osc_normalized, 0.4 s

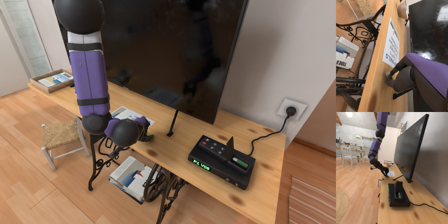R 85 112 18, 26 51 -82, -87 50 3, 0, tips 14 40 122, 16 63 122, 7 35 80, -8 28 65, -17 31 57. Base. Camera 406 -274 526, -41 69 -60, 84 54 6

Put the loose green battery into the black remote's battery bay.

[-0.006, -0.004, 0.113, 0.000, 0.000, 0.000, 1.00, -0.010, -0.030, 0.014, -0.004, 0.030, 0.006, -0.002, -0.010, -0.015, -0.004, 0.010, 0.029, -0.002, 0.000, 0.028, 0.000, 0.000, 0.000]
